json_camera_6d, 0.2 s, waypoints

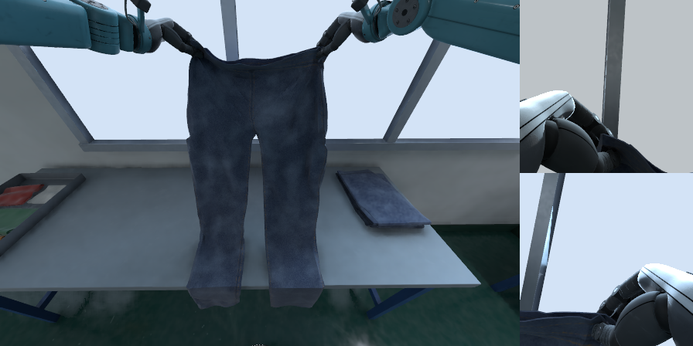R 166 -333 481, -53 26 81, 12 -92 37, 0, tips 15 43 122, 21 57 125, 4 55 124. L -170 -335 480, 72 15 68, 22 88 -42, 0, tips 15 -42 122, 20 -55 125, 4 -55 125. Base. Head 0 40. Camera 699, 0 -77 -64
{"right": {"position": [0.166, -0.333, 0.481], "rotation": [-0.840, -0.296, -0.455, 0.123, -0.921, 0.371], "gripper": 0.000, "thumb": [0.015, 0.043, 0.122], "index": [0.021, 0.057, 0.125], "middle": [0.004, 0.055, 0.124]}, "left": {"position": [-0.170, -0.335, 0.480], "rotation": [0.662, -0.449, -0.600, 0.219, 0.882, -0.418], "gripper": 0.000, "thumb": [0.015, -0.042, 0.122], "index": [0.020, -0.055, 0.125], "middle": [0.004, -0.055, 0.125]}, "base": [0.000, 0.000, 0.000], "head": [0.000, 0.699]}

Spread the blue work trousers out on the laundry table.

{"right": {"position": [0.166, -0.333, 0.479], "rotation": [-0.840, -0.296, -0.456, 0.124, -0.921, 0.369], "gripper": 0.000, "thumb": [0.018, 0.064, 0.112], "index": [0.020, 0.040, 0.118], "middle": [0.005, 0.049, 0.121]}, "left": {"position": [-0.170, -0.335, 0.478], "rotation": [0.662, -0.455, -0.596, 0.220, 0.877, -0.426], "gripper": 0.000, "thumb": [0.018, -0.065, 0.111], "index": [0.020, -0.038, 0.117], "middle": [0.005, -0.048, 0.121]}, "base": [-0.001, 0.000, 0.000], "head": [0.010, 0.699]}
